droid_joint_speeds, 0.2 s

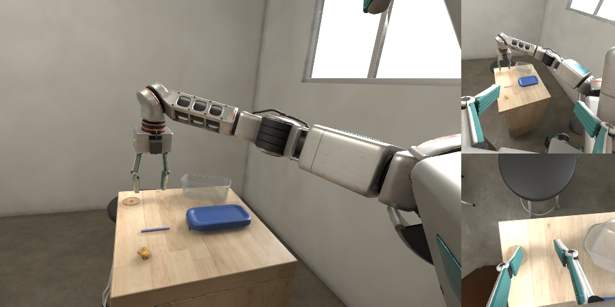R joints 120 28 -82 46 -140 116 16, 829 -385 44, 11 -9 -99, -61 -79 0, 68. L joints 138 40 -46 124 -91 82 5, 409 19 420, 25 -83 -50, -96 -27 -2, 144. Torso joints 118. Camera 339 196 355, 36 -90 -25, -91 -40 10

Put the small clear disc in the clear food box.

[0.04, -0.20, -0.03, -0.23, 0.13, -0.10, -0.58, 0.53, 0.00, 0.00, 0.00, 0.00, 0.00, 0.00, 0.00, 0.00, 0.000]
